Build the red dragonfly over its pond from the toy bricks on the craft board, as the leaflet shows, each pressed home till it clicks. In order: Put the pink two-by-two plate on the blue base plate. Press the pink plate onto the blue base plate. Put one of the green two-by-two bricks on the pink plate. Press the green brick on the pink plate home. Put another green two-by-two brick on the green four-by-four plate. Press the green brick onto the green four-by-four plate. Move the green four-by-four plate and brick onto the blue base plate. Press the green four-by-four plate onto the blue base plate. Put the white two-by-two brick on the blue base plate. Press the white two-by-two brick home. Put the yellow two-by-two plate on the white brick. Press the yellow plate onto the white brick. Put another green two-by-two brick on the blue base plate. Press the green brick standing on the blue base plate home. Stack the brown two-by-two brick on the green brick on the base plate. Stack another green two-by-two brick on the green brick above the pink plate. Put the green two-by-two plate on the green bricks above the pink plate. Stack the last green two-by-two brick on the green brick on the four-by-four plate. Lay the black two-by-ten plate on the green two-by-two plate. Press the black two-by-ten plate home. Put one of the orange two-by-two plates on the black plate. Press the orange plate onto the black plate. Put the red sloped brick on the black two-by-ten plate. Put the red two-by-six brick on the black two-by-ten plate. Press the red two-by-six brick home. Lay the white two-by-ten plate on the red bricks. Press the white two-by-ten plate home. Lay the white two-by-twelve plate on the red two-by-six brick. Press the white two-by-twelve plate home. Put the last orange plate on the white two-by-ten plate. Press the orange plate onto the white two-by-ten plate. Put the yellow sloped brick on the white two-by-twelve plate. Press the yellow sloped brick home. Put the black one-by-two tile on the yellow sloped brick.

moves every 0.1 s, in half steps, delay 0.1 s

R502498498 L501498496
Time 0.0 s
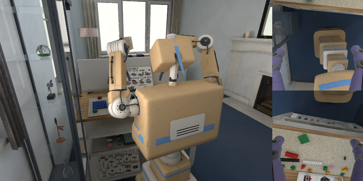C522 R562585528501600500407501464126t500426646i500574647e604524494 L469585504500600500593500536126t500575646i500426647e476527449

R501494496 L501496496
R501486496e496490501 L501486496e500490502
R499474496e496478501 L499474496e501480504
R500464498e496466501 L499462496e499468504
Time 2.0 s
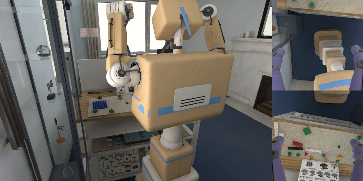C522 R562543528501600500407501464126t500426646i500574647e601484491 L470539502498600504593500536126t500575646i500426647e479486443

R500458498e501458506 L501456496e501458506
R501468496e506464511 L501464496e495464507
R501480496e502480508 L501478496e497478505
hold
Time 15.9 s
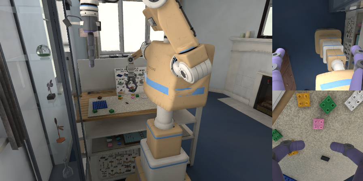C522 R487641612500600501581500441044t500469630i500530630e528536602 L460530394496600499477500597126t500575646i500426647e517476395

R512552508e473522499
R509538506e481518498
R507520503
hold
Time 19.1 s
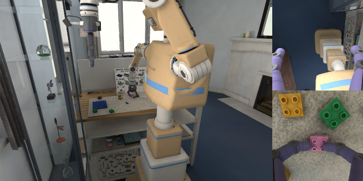C522 R489660614498600501580502440018t500481629i500516629e512541601 L460530394496600498477501597126t500575646i500426647e517476395

R464460465500512500500t500502500i500497500e507490503
R447474450500518500500
R432488439500522498500i500498500
R422496430500524498500
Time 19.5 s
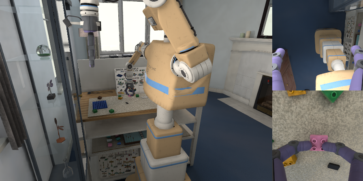C522 R481654606498600501574502432017t500481630i500515629e513539602 L460530394496600499477500597126t500575646i500426647e517475394

R422498428500526500500i500499500
R422498428500526500500
R424500428500526500500
R422500428500526500500t500501500i500500501
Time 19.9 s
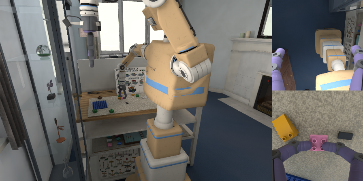C522 R464654592499600501560502420017t500482630i500515630e501543599 L460530394496600498477501597126t500575646i500426647e517475394

R419498427500526500500
R420498429500526500500
R424498428500524500500
R426500430500524500500t500500499i500503500
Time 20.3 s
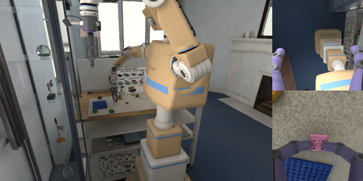C522 R447655577500600501544501410017t500482630i500515630e486547592 L460530394496600498477501597126t500575646i500426647e517475394

R431498435500522502500
R441498443500520502500t500501500i500500501
R454502456500516500500t500501500
R469508468500512500500
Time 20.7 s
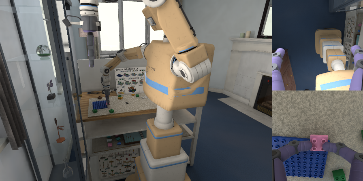C522 R434655565500600501530501405017t500482630i500516629e473552582 L460530394496600498477501597126t500575646i500426647e517475394

R484510481
R494504493500502502500
hold
hold
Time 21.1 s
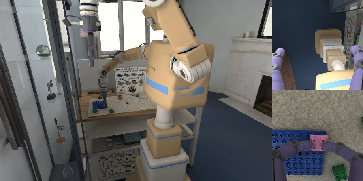C522 R430657562500600501526501403017t500482630i500515630e469554576 L460530394496600499477501597126t500575646i500426647e517475394

hold
R504496499500498500500
R504498499
R504502499500498498500
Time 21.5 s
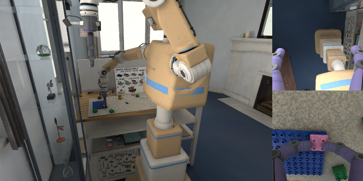C522 R430657562500600501527501404017t500482630i500515630e469554576 L460530394496600499477500597126t500575646i500426647e517475394

R504506499
hold
hold
hold
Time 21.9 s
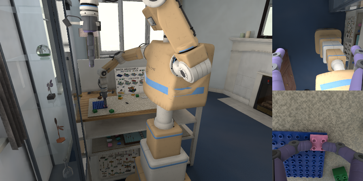C522 R430659562501600501527501404017t500482630i500515630e468555576 L460530394496600499477501597126t500575646i500426647e517475394

hold
R502498498
R502502498
R504504499
R504502499t500499500i500503501
hold
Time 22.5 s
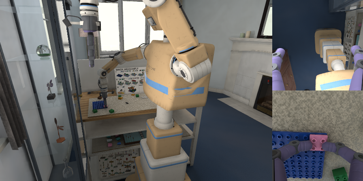C522 R430659562501600501527501404016t500483630i500515630e468555575 L460530394496600499477500597126t500575646i500426647e517475394

hold
hold
R502496500i500501501
hold
hold
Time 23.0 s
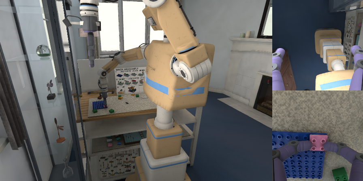C522 R430659562501600501527501404021t500481630i500518630e468555575 L460530394496600499477501597126t500575646i500426647e517475394

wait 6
Rt500499500i500501501
R504500499t500495500i500505501
R504502501t500492501i500509501
Rt500492501i500509501
Rt500495500
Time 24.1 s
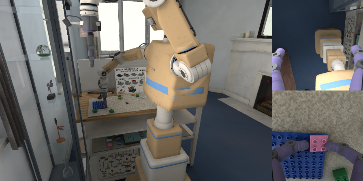C522 R431660562501600501527501404032t500475631i500523630e468555575 L460530394496600499477500597126t500575646i500426647e517475394

Ri500503500
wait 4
Rt500499500i500501500
hold
hold
hold
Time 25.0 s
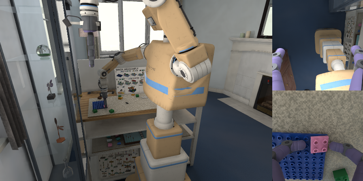C522 R431660562501600501527501404041t500471630i500529631e468556575 L460530394496600499477501597126t500575646i500426647e517475394

R502492498
R502490498
R502484500
R504480499
R504482499
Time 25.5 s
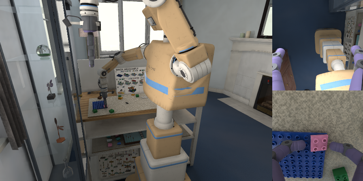C522 R430658562501600501527501404041t500471630i500529631e469555576 L460530394496600499477501597126t500575646i500426647e517475394

R504488497
hold
R502496500
hold
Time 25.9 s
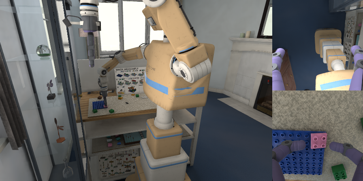C522 R431656562501600501527501404041t500471630i500529631e469554577 L460530394496600499477501597126t500575646i500426647e517475394

hold
R504492497
R504484497
R504476499
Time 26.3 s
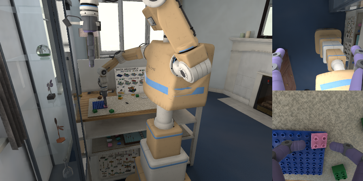C522 R431656562501600501527501404041t500471630i500529631e469554577 L460530394496600499477501597126t500575646i500426647e517475394

R502470500
R502474498
hold
hold
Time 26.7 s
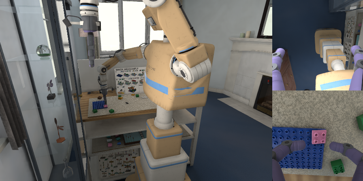C522 R431652562500600501527501404041t500471630i500529631e470551578 L460530394496600499477501597126t500575646i500426647e517475394

hold
Rt500498502i500503502
Rt500489510i500513511
Rt500471516i500529516
Rt500463513i500536513
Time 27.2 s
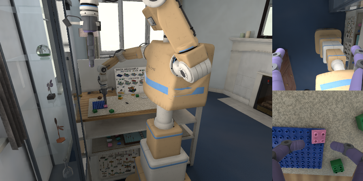C522 R431651562501600501527501404049t500467634i500533635e470551578 L460530394496600499477501597126t500575646i500426647e517475394

Ri500530505
Rt500484500i500517500
Rt500492499i500507499
hold
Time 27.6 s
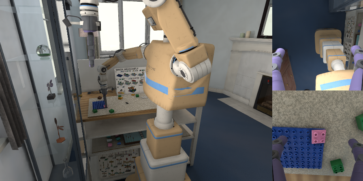C522 R431651562501600501527501404125t500430647i500572647e470551578 L460530394496600499477501597126t500575646i500426647e517475394

Rt500499499i500499500
Rt500512500i500488500
hold
Rt500511499i500489499
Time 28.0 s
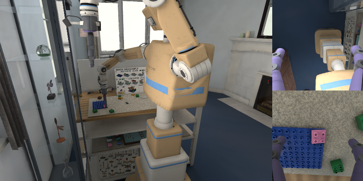C522 R431651562501600501527501404117t500433647i500566647e470551578 L460530394496600499477501597126t500575646i500426647e517475394

Rt500507499i500490499
Rt500506500i500489500
Rt500505500i500488500
Rt500506500i500487500
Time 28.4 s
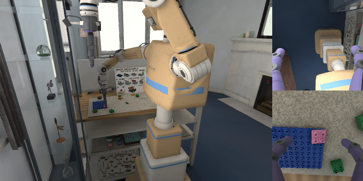C522 R431651562501600501527501404094t500443646i500553647e470551578 L460530394496600499477501597126t500575646i500426647e517475394

Rt500507500i500488500
Rt500508500i500488500
Rt500508500i500488500
Rt500508500i500488500
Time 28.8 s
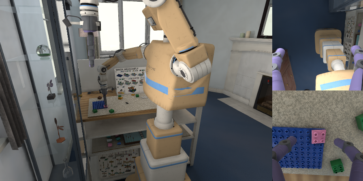C522 R431651562501600501527501404070t500452646i500539647e470551578 L460530394496600499477501597126t500575646i500426647e517475394

Rt500508500i500488500
Rt500509500i500489500
Rt500511500i500495500
Rt500512500i500496500
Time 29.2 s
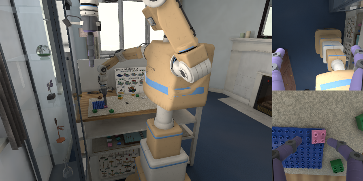C522 R431651562501600501527501404046t500462646i500525647e470551578 L460530394496600499477501597126t500575646i500426647e517475394

Rt500512500
Rt500503499i500494499
Rt500509497i500483495
Rt500504499i500495499
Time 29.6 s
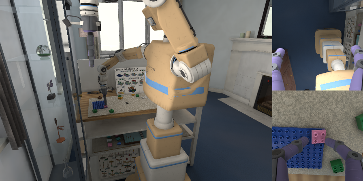C522 R431651562501600501527501404030t500473646i500520646e470551578 L460530394496600499477501597126t500575646i500426647e517475394

Rt500511498i500490497
Rt500499502i500509503
hold
hold
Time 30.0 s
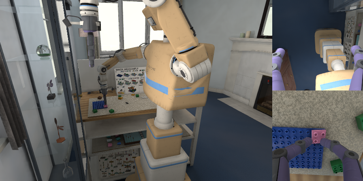C522 R431651562501600501527501404019t500480645i500515645e470551578 L460530394496600499477501597126t500575646i500426647e517475394

Rt500504500i500496500
Ri500495500
Rt500505500i500495500
Rt500505500i500495500
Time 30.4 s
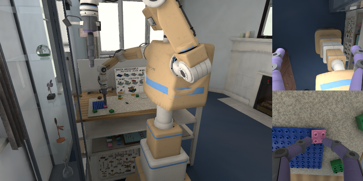C522 R431651562501600501527501404017t500482646i500516647e470551578 L460530394496600499477501597126t500575646i500426647e517475394

Rt500504500i500495500
Rt500505500i500495500
Rt500501500i500499500
Rt500506498i500491497
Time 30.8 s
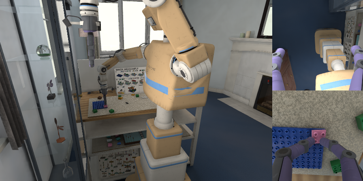C522 R431651562501600501527501404007t500487646i500511647e470551578 L460530394496600499477501597126t500575646i500426647e517475394

Rt500501500i500498500
Rt500505498i500492497
Rt500498501i500502501
Rt500500501i500503501
Rt500499501
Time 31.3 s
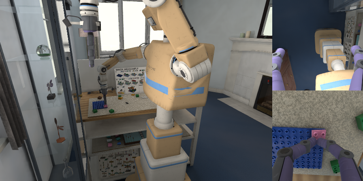C522 R431651562501600501527501404000t500490645i500507645e470551578 L460530394496600499477501597126t500575646i500426647e517475394

hold
R502500498502500502500
R502504498
R504508497500500502500
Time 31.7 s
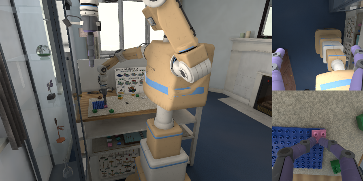C522 R430652562500600502527501404003t500490646i500509646e470551578 L460530394496600499477501597126t500575646i500426647e517475394

R504510499
R502510500
R502510500
R502512500
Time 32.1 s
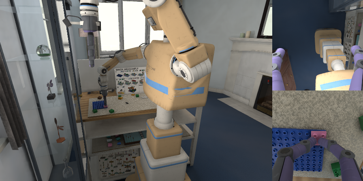C522 R430654562500600501527502404001t500490646i500508645e470553578 L460530394496600499477500597126t500575646i500426647e517475394

R504512497
R504510497
R504502497
R504486497i500503502
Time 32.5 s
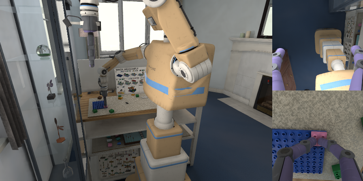C522 R430656562499600502527502404001t500490645i500508645e469554577 L460530394496600499477500597126t500575646i500426647e517475394

R503472495
R503470495t500500501
R504478499i500501500
hold
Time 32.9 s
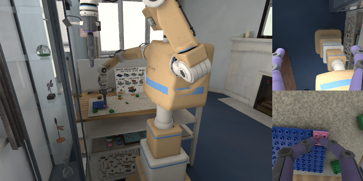C522 R431652562499600502527502404004t500490646i500510647e470552578 L460530394496600498477501597126t500575646i500426647e517475394

hold
R504496497
hold
Ri500499499
Rt500506499i500494499
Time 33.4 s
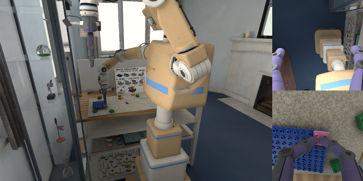C522 R431651562500600501527502404005t500490647i500511647e470551579 L460530394496600499477501597126t500575646i500426647e517475394

R502500500
R502506500i500494500
R504508499t500505498i500491496
R504504497t500508496i500487493
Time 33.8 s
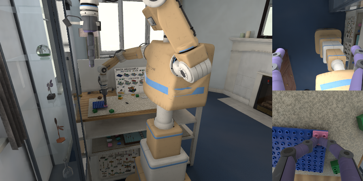C522 R431652562500600502527502404000t500494646i500507647e470552578 L460530394496600499477500597126t500575646i500426647e517475394

R502500498t500498499i500498497
R502498500t500484500i500515500
Rt500479501i500525501
Rt500476501i500524501
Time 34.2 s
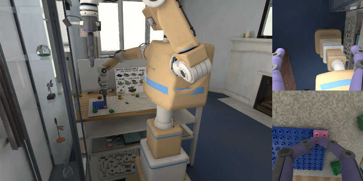C522 R431653562500600501527501404010t500486646i500513646e470552578 L460530394496600499477501597126t500575646i500426647e517475394

Rt500485500
hold
hold
Rt500496500i500504500
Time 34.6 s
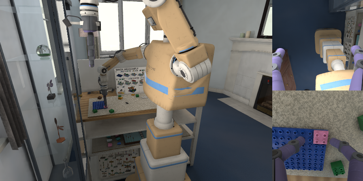C522 R431653562500600501527501404049t500467646i500532647e470552578 L460530394496600499477501597126t500575646i500426647e517475394

Rt500497500
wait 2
R502494498
R502488498
R504480497
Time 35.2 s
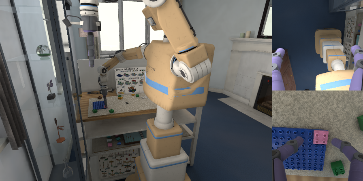C522 R431653562500600501527502404055t500464646i500535647e470552578 L460530394496600499477501597126t500575646i500426647e517475394

R504474499
R502470500
R502474500
R502480498
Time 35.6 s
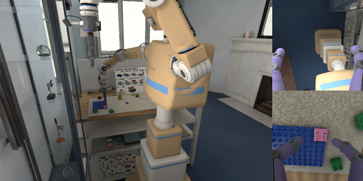C522 R431649562499600502527502404055t500464646i500535647e471550579 L460530394496600499477501597126t500575646i500426647e517475394

R504488497
hold
hold
Rt500501500i500499500
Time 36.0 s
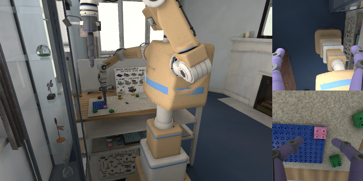C522 R431647562500600501527502404055t500464646i500535647e471549580 L460530394496600499477501597126t500575646i500426647e517475394

Rt500505500i500495500
hold
Rt500505500i500495500
Rt500505500i500495500
Rt500505500i500495500
